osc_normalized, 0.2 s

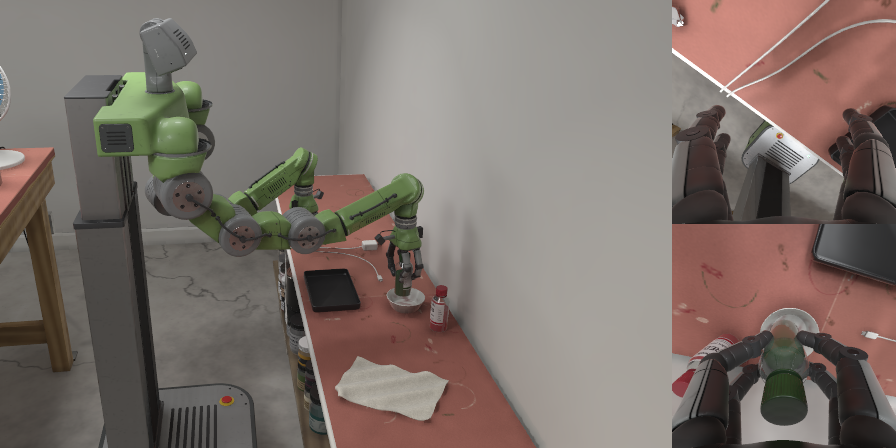R 655 -35 116, 3 0 -100, -27 96 -1, 25, tips 20 -19 145, 18 21 146, -18 21 145, -18 -21 145. L 417 327 82, 0 0 -100, 63 -78 0, 126, tips 18 74 147, 18 -74 147, -18 -74 147, -18 74 147. Camera 187 -1565 956, 16 90 -40, 99 -17 2

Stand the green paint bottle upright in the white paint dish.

[0.032, 0.046, -0.001, -0.002, 0.002, 0.022, 0.84, 0.000, 0.000, 0.000, 0.000, 0.000, 0.000, 0.000, 0.000, 0.000, 0.000, 0.000, 0.000, 0.000, 0.000, 0.000, 0.000, 0.000, 0.000, -1.00, 0.000, 0.000, 0.000, 0.000, 0.000, 0.000, 0.000, 0.000, 0.000, 0.000, 0.000, 0.000]
